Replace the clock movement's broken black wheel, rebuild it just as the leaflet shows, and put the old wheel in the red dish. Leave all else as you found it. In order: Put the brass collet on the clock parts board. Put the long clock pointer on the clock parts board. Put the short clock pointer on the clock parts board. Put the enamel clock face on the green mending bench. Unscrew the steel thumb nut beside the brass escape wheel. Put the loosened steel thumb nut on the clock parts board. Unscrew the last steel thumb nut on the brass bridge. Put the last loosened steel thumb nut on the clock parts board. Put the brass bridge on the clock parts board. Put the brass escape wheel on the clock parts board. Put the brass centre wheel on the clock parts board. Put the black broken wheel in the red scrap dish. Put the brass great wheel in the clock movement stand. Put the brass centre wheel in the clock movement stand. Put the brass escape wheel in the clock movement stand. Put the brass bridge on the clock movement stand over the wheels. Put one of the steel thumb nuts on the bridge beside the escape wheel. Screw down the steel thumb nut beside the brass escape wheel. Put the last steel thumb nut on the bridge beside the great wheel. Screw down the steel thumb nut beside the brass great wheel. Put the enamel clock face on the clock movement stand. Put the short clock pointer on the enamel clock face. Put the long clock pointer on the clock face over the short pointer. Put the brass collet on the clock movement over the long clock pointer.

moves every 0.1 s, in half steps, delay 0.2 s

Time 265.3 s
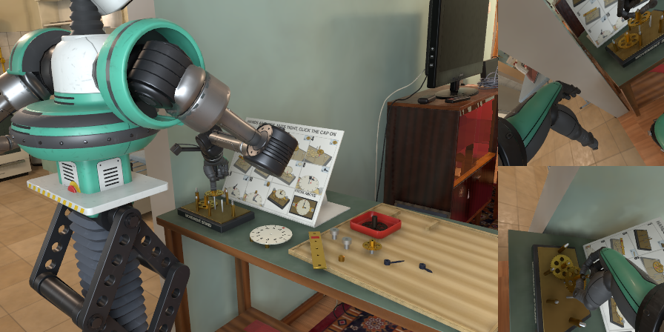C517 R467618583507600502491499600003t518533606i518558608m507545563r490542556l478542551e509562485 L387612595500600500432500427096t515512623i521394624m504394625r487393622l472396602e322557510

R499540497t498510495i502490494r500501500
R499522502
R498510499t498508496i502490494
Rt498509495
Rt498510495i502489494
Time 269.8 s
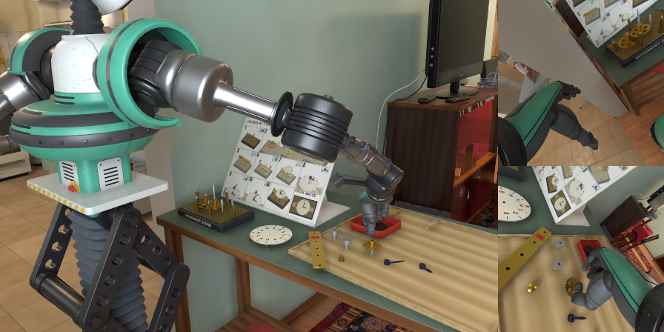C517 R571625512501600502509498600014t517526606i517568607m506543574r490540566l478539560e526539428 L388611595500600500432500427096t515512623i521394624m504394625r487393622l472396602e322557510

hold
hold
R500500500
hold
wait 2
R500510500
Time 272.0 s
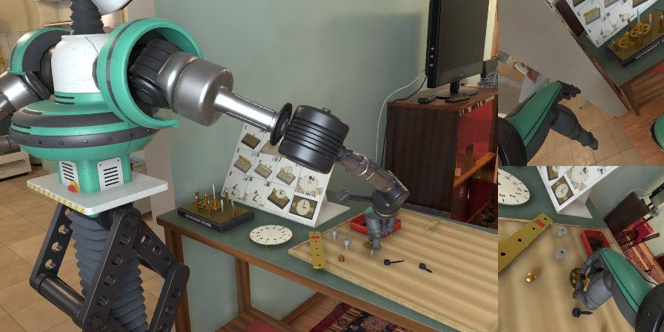C517 R573634510501600502510498599003t518533606i518558607m506543573r490540565l478539559e525544431 L388612595500600500432500427096t515512623i521394624m504394625r487393622l472396602e322557510

R500478500t501510496m500500497r500500497
R500482500m500500497l500500498
R500490500m500500497r500500497l500500498
hold
R500498500i502489494m500500497r500501497l500501498
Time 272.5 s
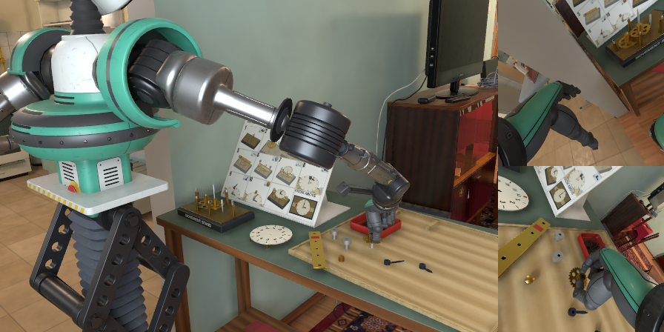C517 R574629510501600502510498599002t518534606i519558608m506544568r491540560l479540555e525541430 L388612595500600500432500427096t515512623i521394624m504394625r487393622l472396602e322557510

hold
Rm500500497l500501498
Rm500501498r499501499
hold
hold
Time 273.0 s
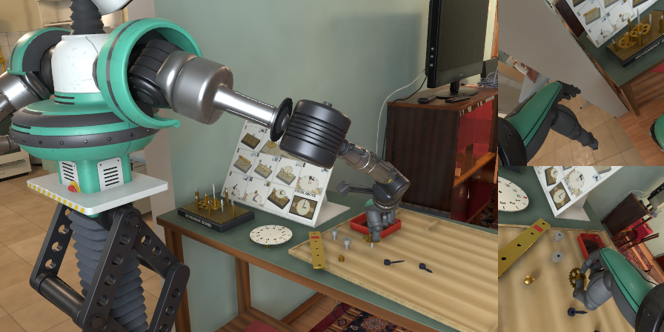C517 R574629511501600502510498599002t518533606i518558608m506544564r491541557l478541552e525541429 L388612595500600500432500427096t515512623i521394624m504394625r487393622l472396602e322557510

R482488511m500501499r500502499
R464476523498498499500
R444470537498496499500
R426468550500496500500
R415472557500496500500e506482501
R414478559500496500500
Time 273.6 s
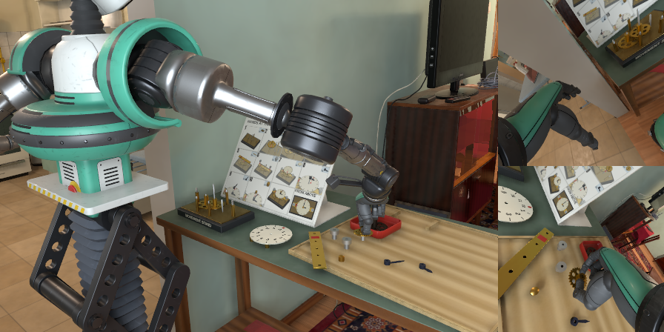C517 R566625515501600501509499600003t518533606i518558608m506545562r490543556l478541551e526538428 L388611595500600500432500427096t515512623i521394624m504394625r487393622l472396602e322557510

R414480559499496502500
R411480560499494502500
R411480560
R411480560502496501500
R411478560502494501500
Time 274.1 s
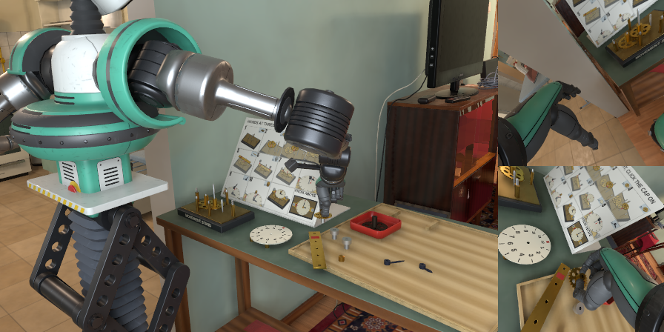C517 R543618531501600501504499600003t518533606i518558608m506545562r490543556l478541551e527537431 L388612595500600500432500427096t515512623i521394624m504394625r487393622l472396602e322557510

R411480560500494500500
R414480559500496500500e504520550
R414480559500496500500
R411480560500496500500
R411480560500496500500
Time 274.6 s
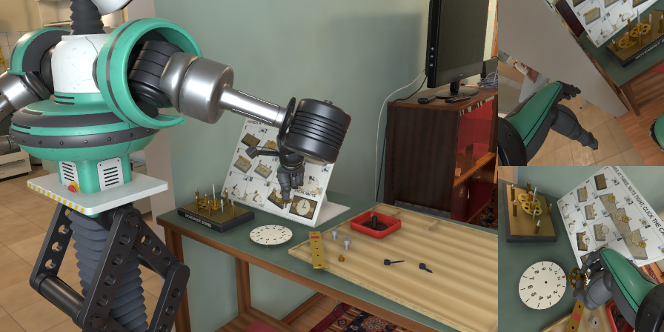C517 R518613547501600501500499600003t518533606i518558608m506545562r490543556l478541551e528542441 L388612595500600500432500427096t515512623i521394624m504394625r487393622l472396602e322557510

R411480560500494500500
R411480560501494498500
R412480558501496498500e483518578
R415480557500496500500
R422484552500496500500
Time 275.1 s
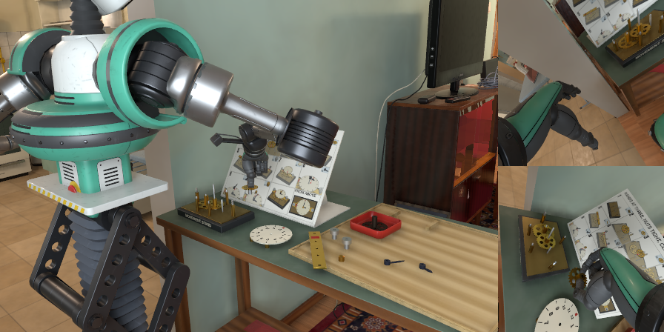C517 R494608563501600501495499600003t518533606i518558608m506545562r490543556l478541551e526550459 L388612595500600500432500427096t515512623i521394624m504394625r487393622l472396602e322557510

R433490545500496500500
R455512530
R478534515
R493544505
R500540500502498501500
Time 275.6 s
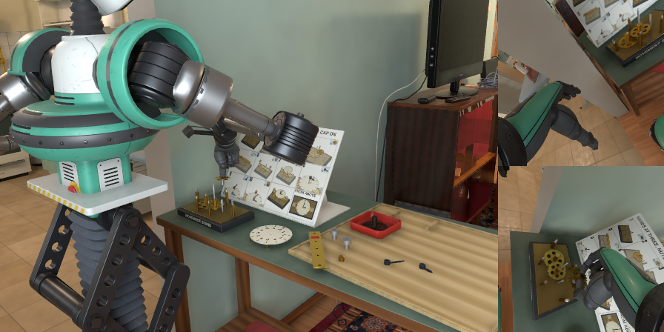C517 R475606576501600501492499600003t518533606i518558608m506545562r490543556l478541551e519554477 L387612595500600500432500427096t515512623i521394624m504394625r487393622l472396602e322557510

R501528498
R500516500
hold
hold
hold
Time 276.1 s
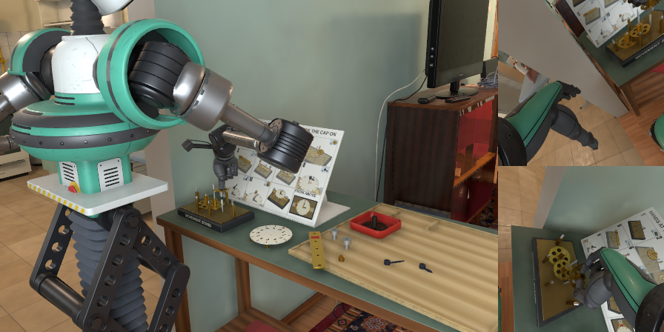C517 R474615577501600501491499600003t518533606i518558608m506545562r490543556l478541551e517558477 L388612595500600500432500427096t515512623i521394624m504394625r487393622l472396602e322557510

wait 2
R501508498
R501514498
R501516498
R500514500
R498522499
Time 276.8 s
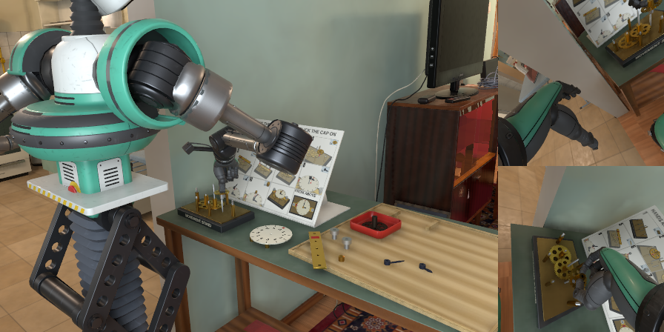C517 R474617577501600501491499600003t518533606i518558608m506545562r490543556l478541551e516558477 L388612595500600500432500427096t515512623i521394624m504394625r487393622l472396602e322557510

R498532499e494506503
R500536500e492506502
R501536498e490510501
R501528498
R501518498500502500500
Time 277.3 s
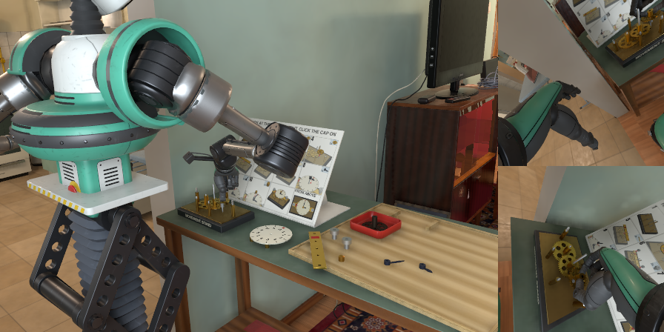C517 R474624577501600501491499600003t518533607i518558608m506545562r490543556l478541551e514560477 L388611595500600500432500427096t515512623i521394624m504394625r487393622l472396602e322557510

R500506500
hold
Rt500509496i502489493
hold
Rt500507497i502491495
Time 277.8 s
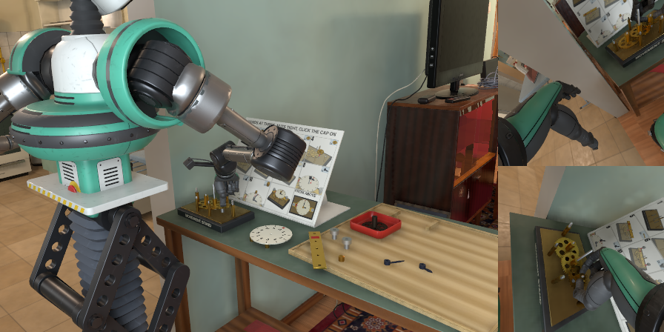C517 R474628577501600501492499600003t518533607i518558608m506545562r490543556l478541551e513562477 L388612595500600500432500427096t515512623i521394624m504394625r487393622l472396602e322557510

Rt500502499i501497498
Rt500499500i500501500
R500498500t500498500
Rt500498500i499502500
R500498500t500497500i499502500
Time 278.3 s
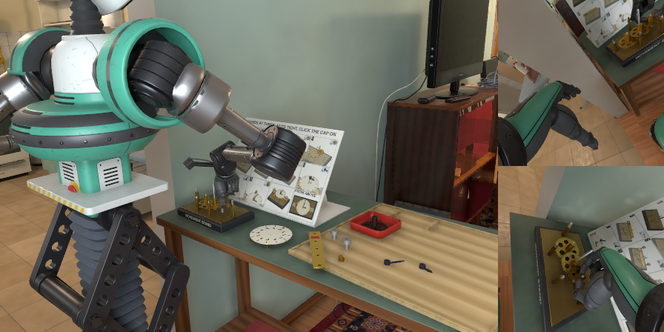C517 R474628577501600501492499600004t518533607i518559608m506545562r490543556l478541551e513562477 L388612595500600500432500427096t515512623i521394624m504394625r487393622l472396602e322557510

R500494500t500494500i499507499m500499502r500499501l500499501
R500476500t499494500i499508500m500499505r500499502l501498503
R500458500t499497500i499506500m500499506r500498506l500498505
R498442499m500500506r500499504
R499434497t500499500i500503500m500500506r500497504l500500502
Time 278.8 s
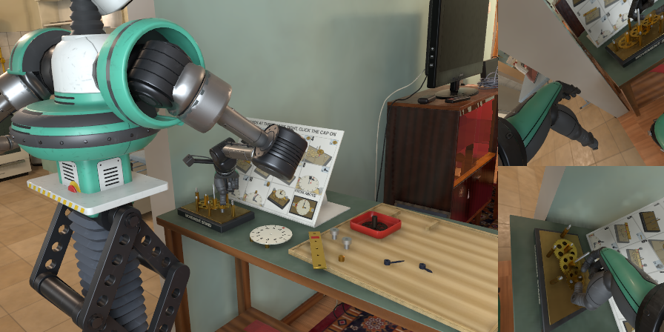C517 R474624577501600502492499600015t517525607i517567608m506544566r490542558l479540553e514561477 L388612595500600500432500427096t515512623i521394624m504394625r487393622l472396602e322557510

R505436496500502500500t499493500i499508499m500499505r500498503l501500502
R509448492498506499500t498492500i499508499r500499503
R522470482498516499500t499494500e515488486
R533494470500526500500r500500502l500500502e512496470
R542510459500532500500r500501502
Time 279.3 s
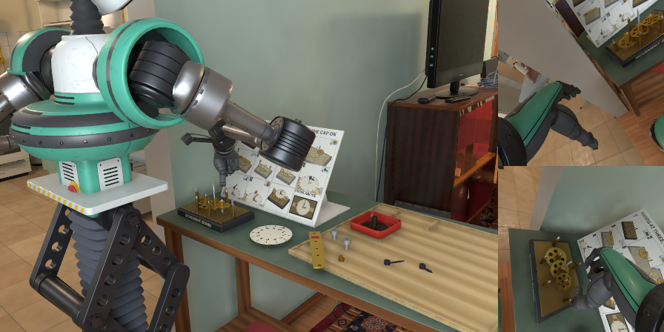C517 R475609575501600501496499600025t516519607i516575607m506543574r490539564l479539557e518557476 L388612595500600500432500427096t515512623i521394624m504394625r487393622l472396602e322557510

R546514455498534499500l500500502
R547518453499536497500
R546516455499536497500
R546516455499536497500
R546516455499536497500
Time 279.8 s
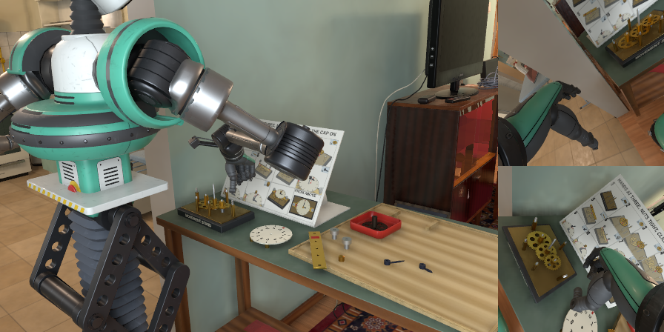C517 R487612564502600501527499596027t516517607i516576607m506543574r490540566l479539560e520558465 L388612595500600500432500427096t515512623i521394624m504394625r487393622l472396602e322557510

R547518453501536498500
R547518453500536500500e504500465
R546516455498536499500e503498470
R546516455499536497500e500500472
R546516455499538497500
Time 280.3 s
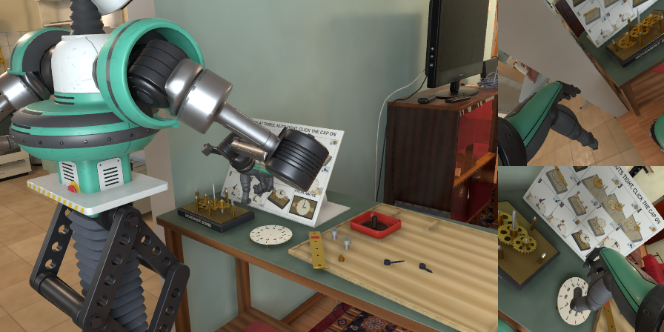C517 R500616552503600500558498582027t516517607i516576607m506543574r490540566l479539560e520559454 L388612595500600500432500427096t515512623i521394624m504394625r487393622l472396602e322557510

R546518455499538497500
R546516455501536498500
R547516453501536498500
R547518453499536497500
R548518456499536497500
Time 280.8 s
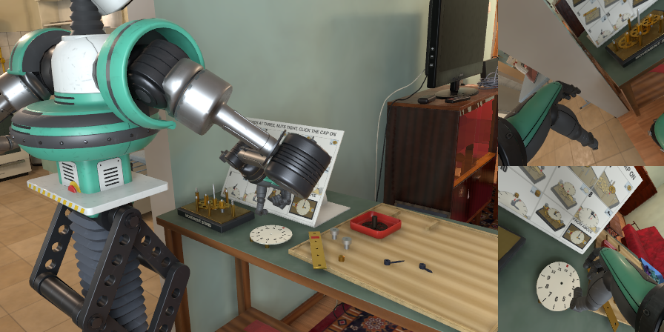C517 R513621539504600500582497557027t516517607i516576607m506543574r490540566l479539560e520559446 L388612595500600500432500427096t515512623i521394624m504394625r487393622l472396602e322557510

R546516455499536497500e500494484
R546516455499536497500e502492485
R548516456502536497500
R546518455501536498500
R547516453499536497500
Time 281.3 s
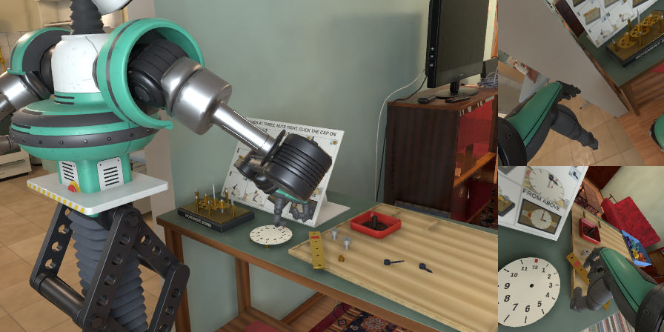C517 R526626527505600498597496526027t516517607i516576607m506543574r490540566l479539560e519558440 L388612595500600500432500427096t515512623i521394624m504394625r487393622l472396602e322557510

R545516457499534497500
R532520468501526498500
R521524480501516498500
R510520490501508498500
R502512497
